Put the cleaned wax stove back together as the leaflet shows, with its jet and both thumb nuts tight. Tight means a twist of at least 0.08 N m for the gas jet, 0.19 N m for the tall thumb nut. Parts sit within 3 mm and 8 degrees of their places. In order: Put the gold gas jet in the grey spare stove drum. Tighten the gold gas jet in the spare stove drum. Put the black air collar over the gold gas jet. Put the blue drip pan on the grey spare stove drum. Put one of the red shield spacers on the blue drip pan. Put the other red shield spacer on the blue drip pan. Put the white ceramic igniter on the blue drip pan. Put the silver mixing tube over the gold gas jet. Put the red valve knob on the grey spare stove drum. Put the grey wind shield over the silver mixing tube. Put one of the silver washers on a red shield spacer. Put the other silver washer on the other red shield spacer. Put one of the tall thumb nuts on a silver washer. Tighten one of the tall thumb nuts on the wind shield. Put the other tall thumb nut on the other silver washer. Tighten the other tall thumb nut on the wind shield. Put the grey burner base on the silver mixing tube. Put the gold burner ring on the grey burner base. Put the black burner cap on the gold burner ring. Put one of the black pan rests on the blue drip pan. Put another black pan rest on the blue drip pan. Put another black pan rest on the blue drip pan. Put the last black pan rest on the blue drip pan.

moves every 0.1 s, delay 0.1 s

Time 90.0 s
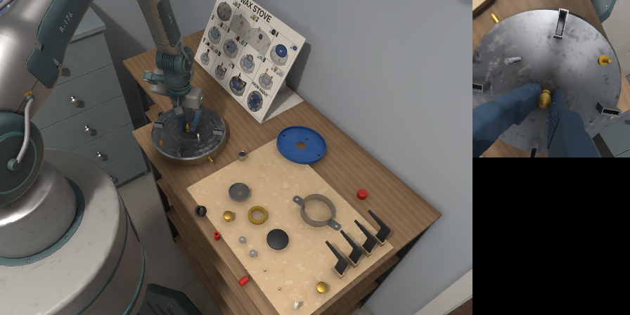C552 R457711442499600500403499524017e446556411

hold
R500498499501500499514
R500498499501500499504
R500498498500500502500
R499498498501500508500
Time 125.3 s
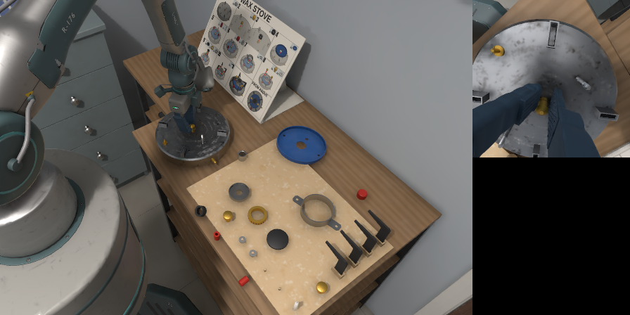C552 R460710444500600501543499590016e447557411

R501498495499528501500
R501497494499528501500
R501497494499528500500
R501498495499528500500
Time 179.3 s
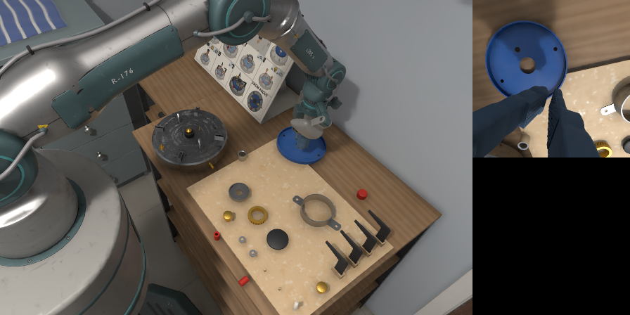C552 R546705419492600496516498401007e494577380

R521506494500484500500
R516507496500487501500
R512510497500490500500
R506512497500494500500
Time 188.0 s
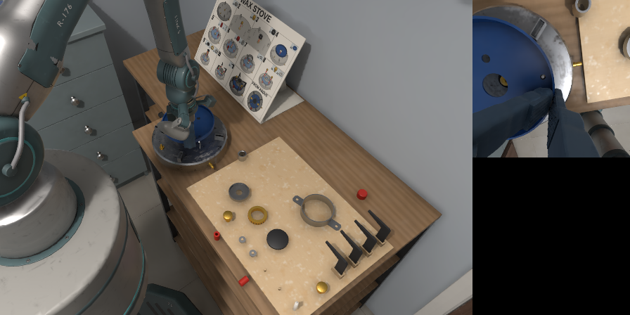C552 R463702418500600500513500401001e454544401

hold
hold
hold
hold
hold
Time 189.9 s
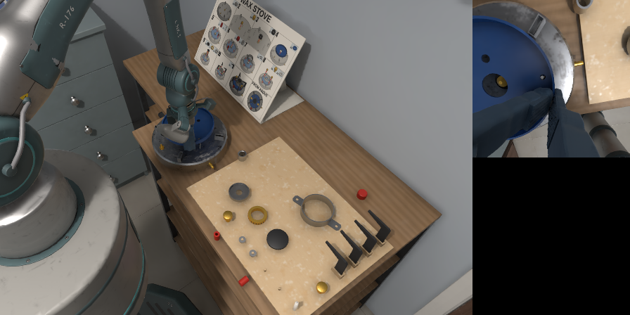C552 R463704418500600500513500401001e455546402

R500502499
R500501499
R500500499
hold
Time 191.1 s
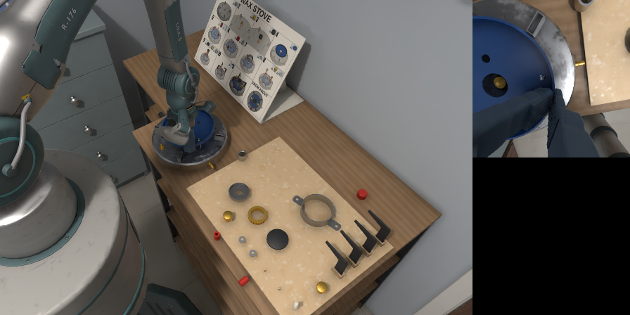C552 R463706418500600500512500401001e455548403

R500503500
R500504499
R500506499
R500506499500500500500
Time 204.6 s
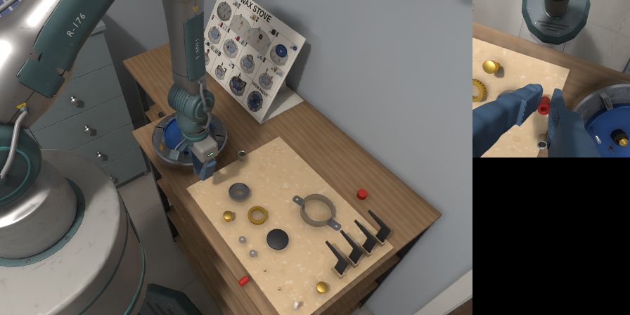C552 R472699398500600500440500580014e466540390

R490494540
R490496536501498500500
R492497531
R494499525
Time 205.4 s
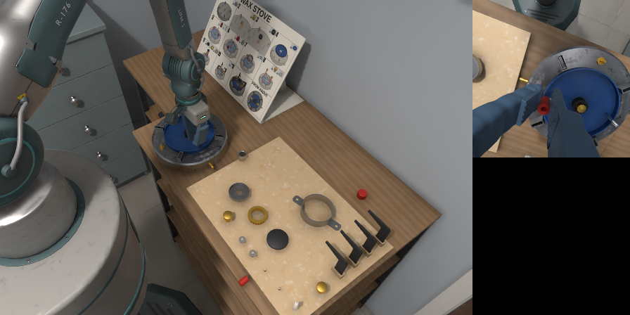C552 R467698422500600500437500578014e454542400

R498502505
R499501503
R500499501
hold
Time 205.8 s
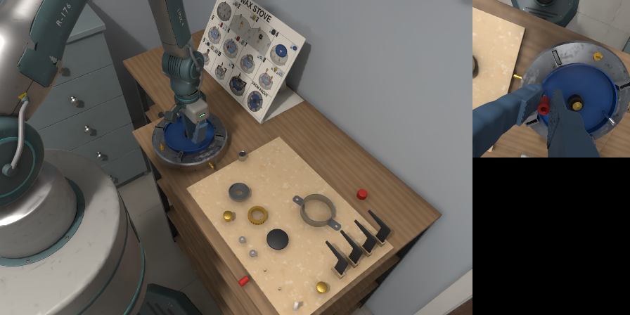C552 R466699424500600500437500578014e454543401

hold
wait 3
R500499497
R501499497
hold
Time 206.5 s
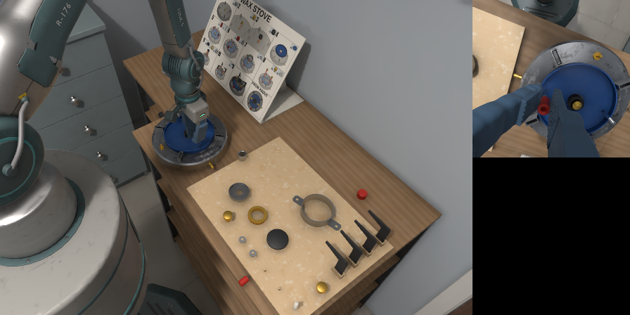C552 R466699423500600501437500578014e454543401

hold
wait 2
R500500499
R500501500
R500501500500499500500
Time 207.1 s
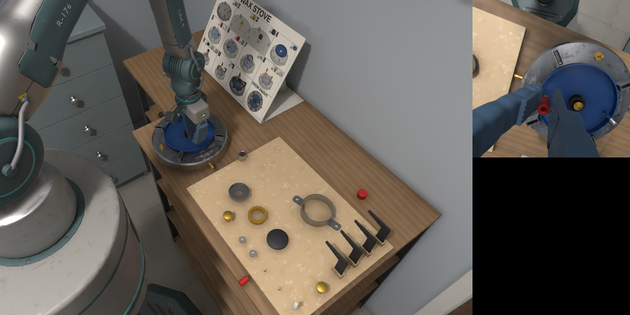C552 R466700423500600501437500578014e454543401

R500502500
R500503500
R500503499
R500503499
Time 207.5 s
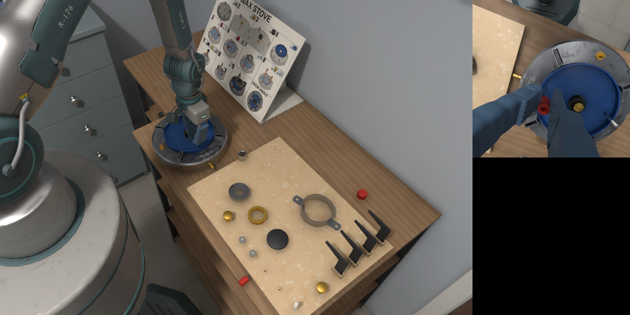C552 R467701424500600500437500577014e454545402

R500503499
R500503499
R500503499
R500504499
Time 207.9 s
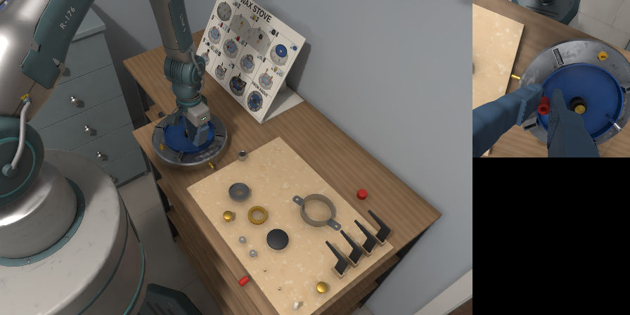C552 R467703424500600500437500577014e455547402

R500504499
R499503499
R499502499
R500502499
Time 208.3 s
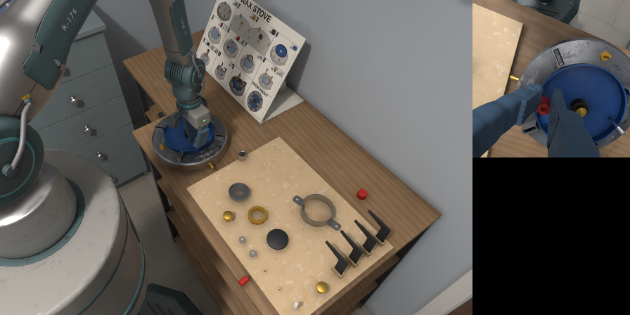C552 R467705424500600500437500578014e455548403

hold
hold
hold
R499500500
R499501500
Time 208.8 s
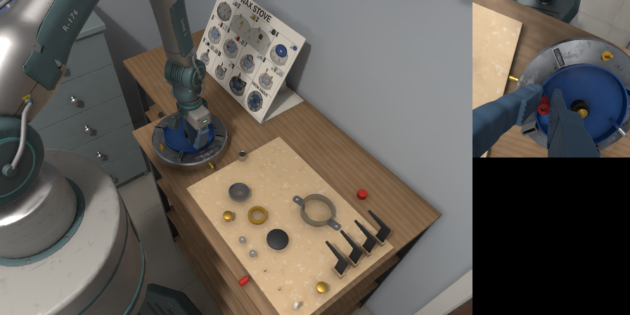C552 R467706424500600500437500578014e455549403

R500502500500500500500
R500503500
R500505500
R500506500
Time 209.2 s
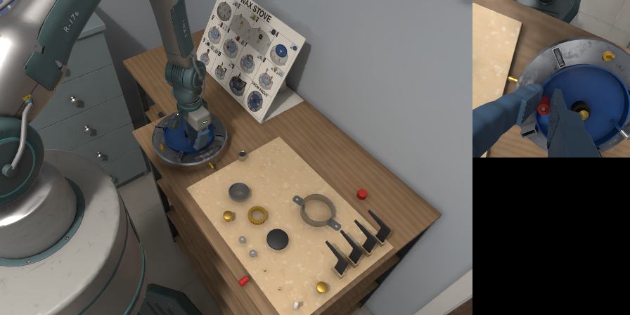C552 R467707424500600500437500578014e456550404

R500505500
R500504500500501500500
R500502500
R500501500
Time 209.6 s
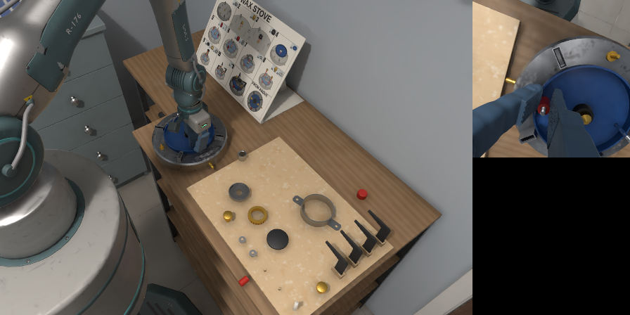C552 R467710424500600500438500578014e456552405

hold
hold
hold
R500499500500500500514
R500499500500500500507
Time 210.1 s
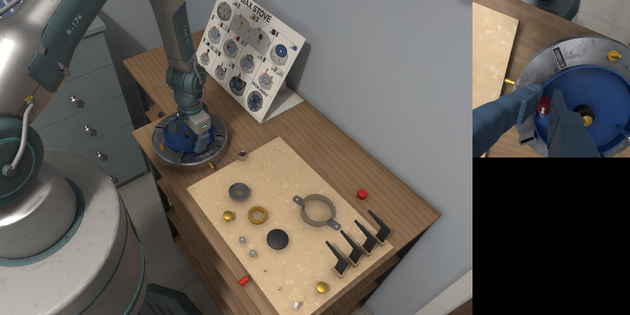C552 R467710424500600500438500578014e456553405

hold
hold
hold
hold
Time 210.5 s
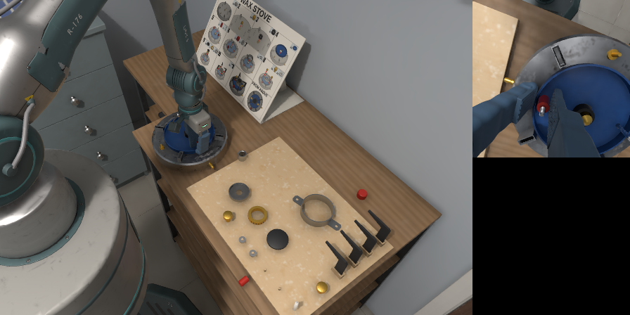C552 R467710424500600500438500578021e456553405

hold
R499499499
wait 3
R500497499
R499494499
R499490499
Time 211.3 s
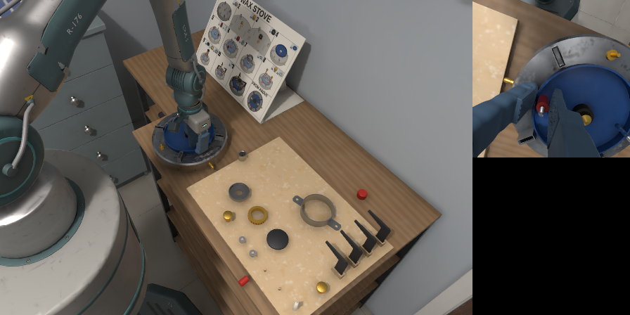C552 R466709424500600500438500578021e456552405

R499487499
R500483497
R501481495500499500500
R504483487500498500500
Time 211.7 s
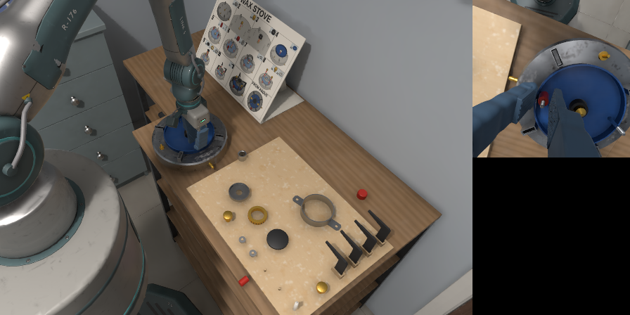C552 R466703424500600500437500578021e455546402

R506487479500498500500
R509491470499498500500
R511495463499497500500
R513499456499497501500
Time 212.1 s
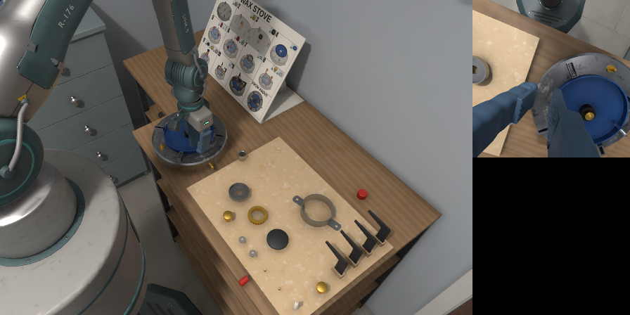C552 R470699412500600499434501575021e460541396

R514501454500497501500
R512500464
R507500477
R504499484
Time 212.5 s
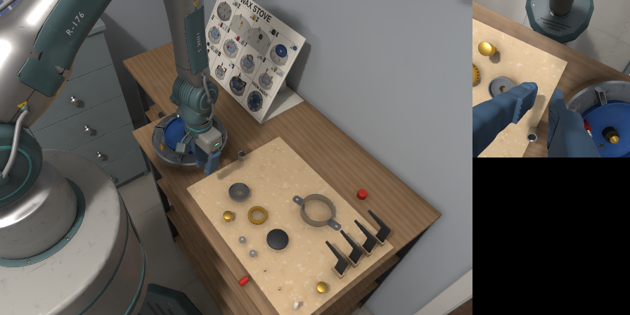C552 R475700397499600499432500574021e468541389

R504499484499500501500
R505499484
R505499485
R503499491
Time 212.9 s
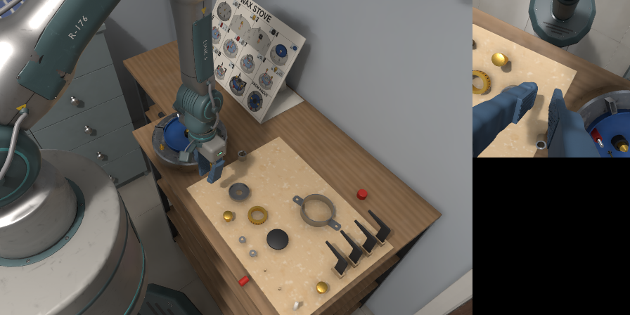C552 R477700390498600498432500574021e473541385

hold
hold
hold
hold
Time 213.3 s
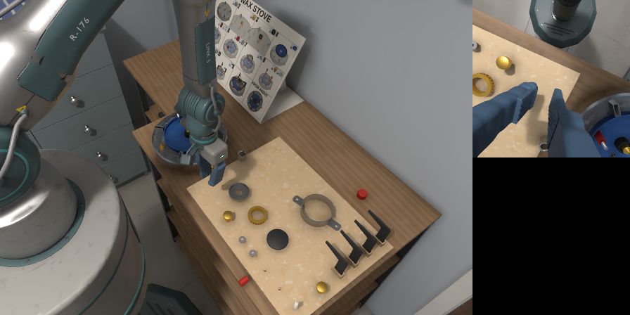C552 R478700390498600498432500574021e473541385

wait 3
R499499500
hold
hold
R499499497
R498499489
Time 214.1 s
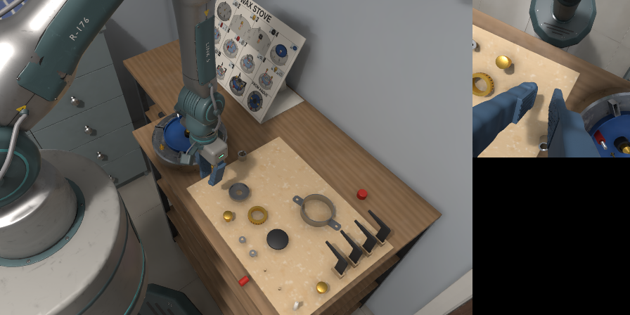C552 R477700389498600498432500574021e473541385

R499500479
R500500470
R500501464
R501502463501502500500
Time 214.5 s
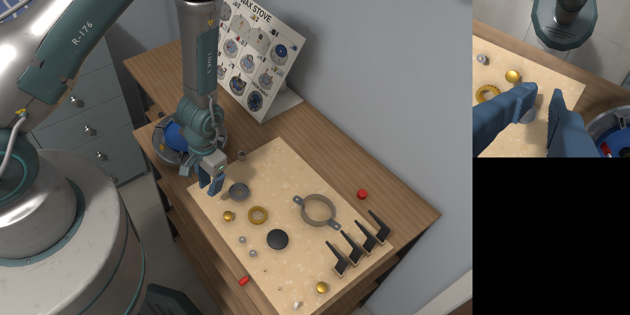C552 R477700378498600499432500574021e479541379

R503503464503504500500
R505504464503504501500
R507505465502504502500
R510505466503504502500
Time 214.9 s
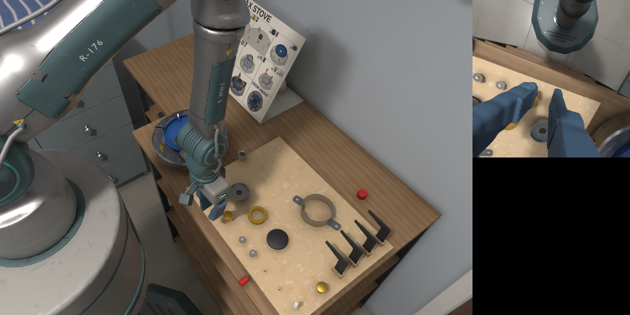C552 R480703363496600503437495577021e490544365

R512504468503503503500
R513504471503502503500
R513505474503502502500
R512506475502502502500
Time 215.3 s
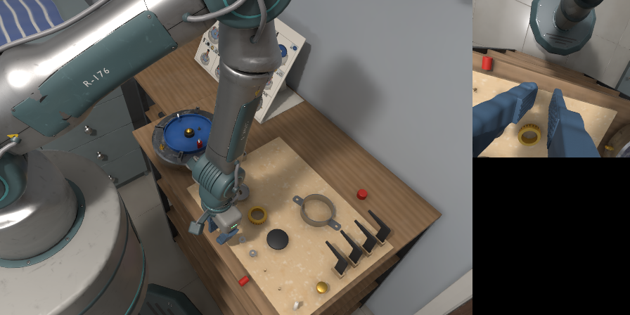C552 R486705350492599509440488579021e499546346

R513505474502501502500
R512504474502500501500
R512503474501499500500
R511503475
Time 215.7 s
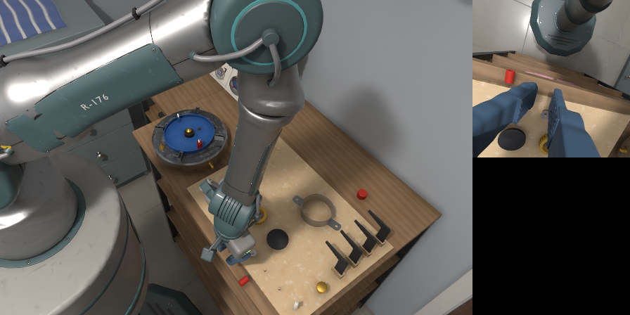C552 R492707338490599512441484579021e503549331

R512504476500498500500
R509507479501498500500
R507510483500498499500
R504511488
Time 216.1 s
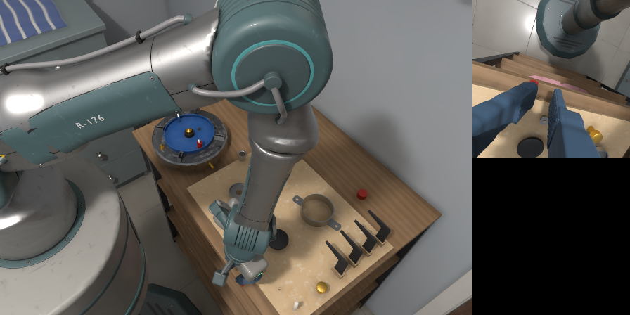C552 R496711329490599513439484577021e505552321

R502511493
R499510497500499500500
R498508499
R498505500
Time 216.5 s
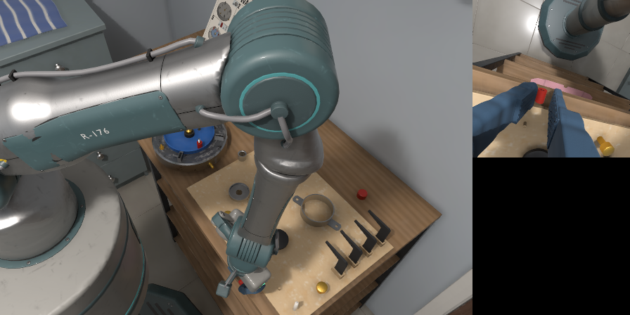C552 R497716327490599513438484576021e507557319

R499503500
R499501500
hold
hold
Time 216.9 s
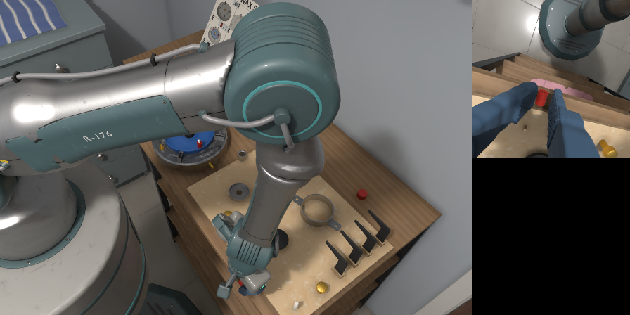C552 R497717327490599513438484576021e507558319

hold
hold
R497499501
hold
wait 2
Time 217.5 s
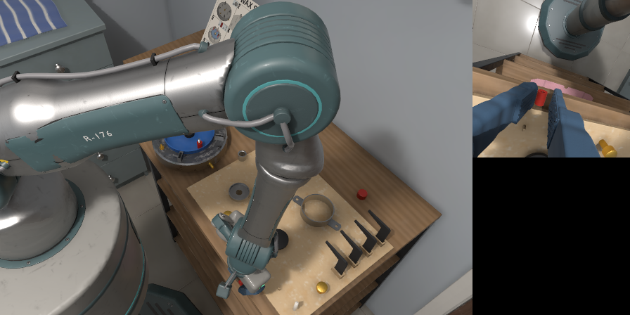C552 R497717328490599513438484576021e507558319

R498500500
R498501501
R499502501500500499500
R499502500
R499503500
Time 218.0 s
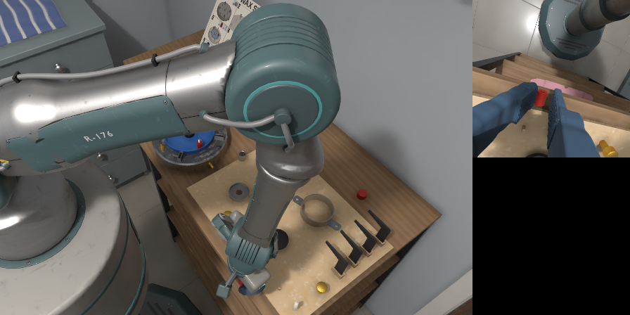C552 R497718328490599513438484576021e507559319

R499504501
R499505501
R499505500499500499500
R499505500
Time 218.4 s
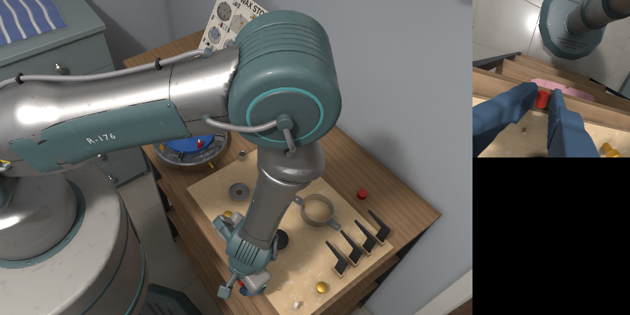C552 R498720328490599512437484576021e508561320

R498505500
R498504500500500500500
R498503500
R498502500
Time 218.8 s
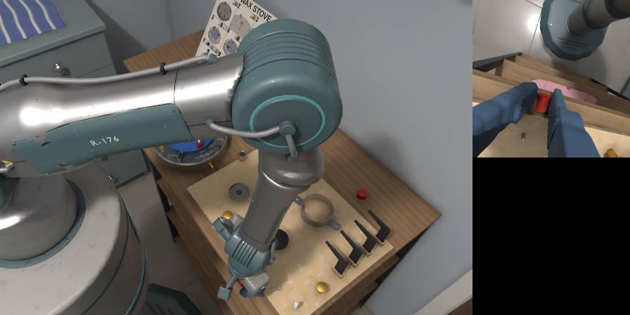C552 R498722328491599512438485577021e509564320

R498501500
hold
hold
R499500500500500500496
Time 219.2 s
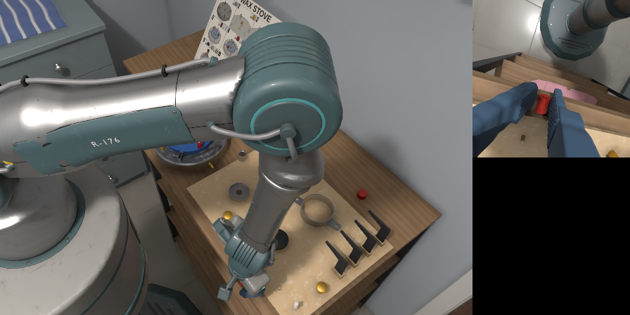C552 R498723328491599512438485577021e509564320

R499501500
hold
R499502501
R499502501500500500497
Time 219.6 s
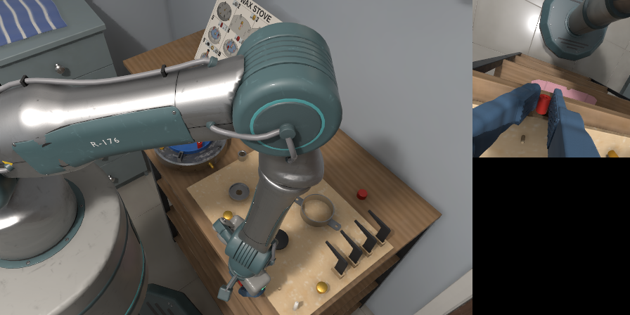C552 R498723328491599512438485577017e509564320

hold
R499502500500500499496
hold
hold
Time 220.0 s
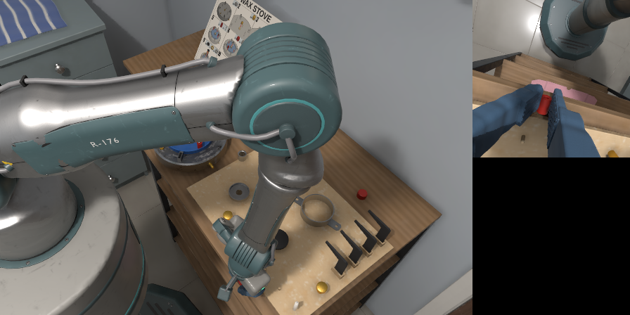C552 R498723328491599512437485577014e509564320

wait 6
R499501500
R499498500
R499495500
R498491500
R497489499
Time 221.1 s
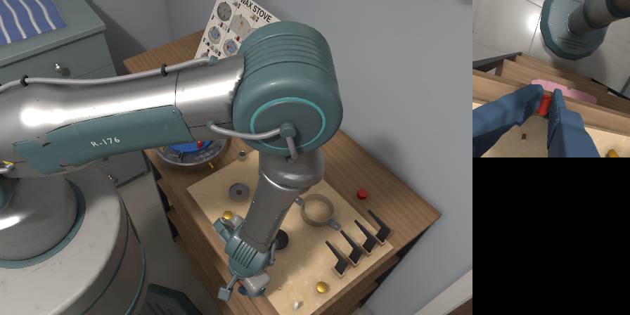C552 R498721328491599512437485577014e508562320

R496488499
R496489500
R497491500
R498494500
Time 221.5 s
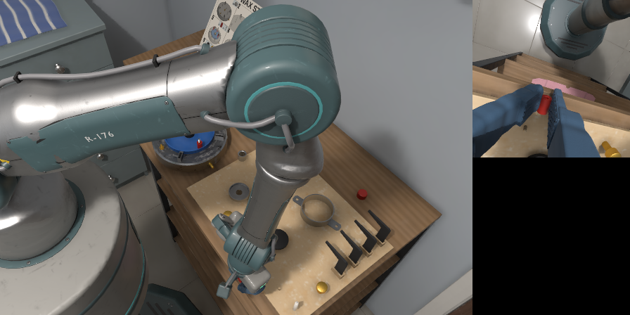C552 R498717328491599512437485577014e507558320

hold
hold
hold
R497498500499499500500
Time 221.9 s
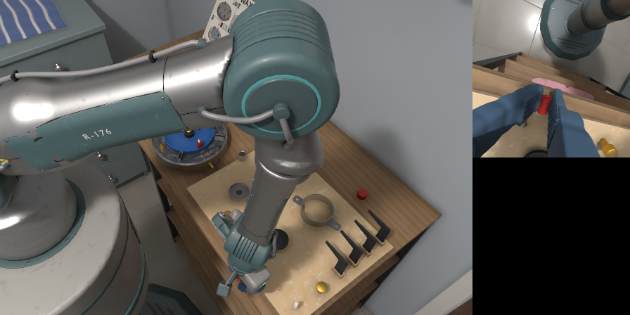C552 R498716328491599512437485577014e507557320

R497497501498497501500
R497496502496495501500
R497495504494493501500
R496495504493493501500
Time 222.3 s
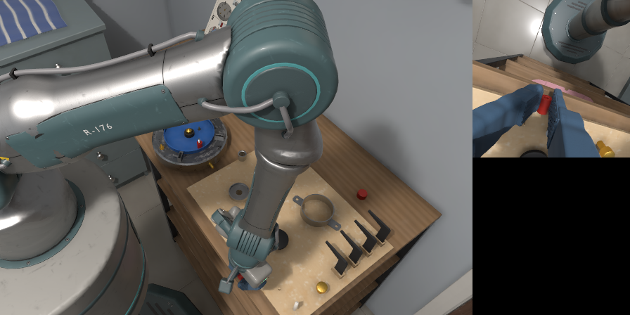C552 R497715328489599506432488573014e506556325

R497495503493493501500
R498495501494493500500
R497495502494493501500
R495493505492491502500
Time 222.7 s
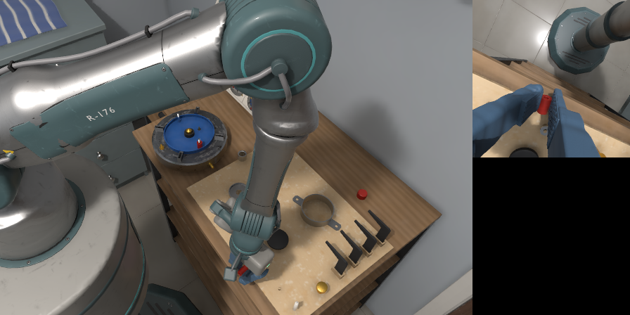C552 R497713330488599495425494566014e505554333

R494491508490488502500
R493491510489485502500
R492491512489485502500
R491491515490484502500
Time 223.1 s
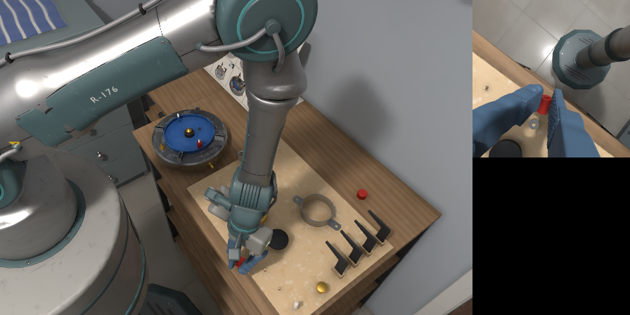C552 R495709334488597477413501550014e501552348

R490490517492483502500
R489490519493483501500
R489489520493483501500
R490490520493483501500
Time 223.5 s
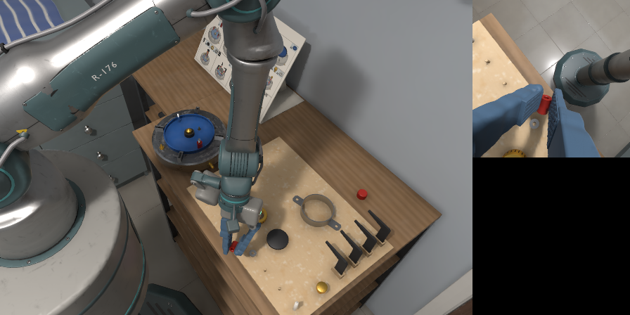C552 R492705342494593464403504526014e494550365

R491491521493483500500
R491491521493483500500
R491491521493483500500
R491491521493483499500
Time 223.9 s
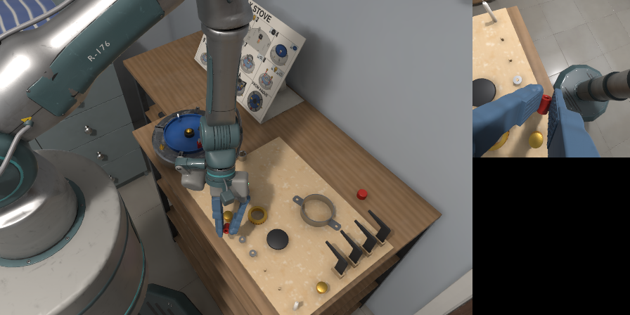C552 R488701351504588454400505500014e483549380

R492490521493483499500
R492490522493484498500
R492491522493484498500
R491491521493484498500
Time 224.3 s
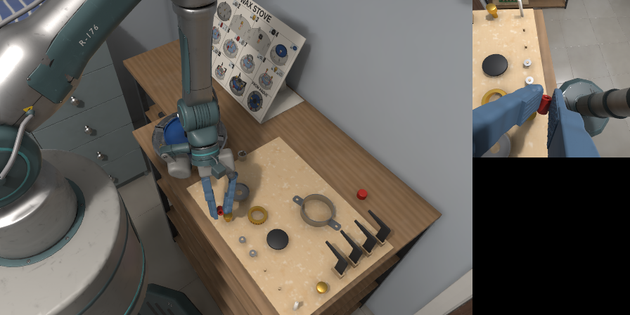C552 R485697361519583447404506474014e470549393

R491490521494485498500
R492491523494485497500
R493493524494484497500
R492494524493484497500
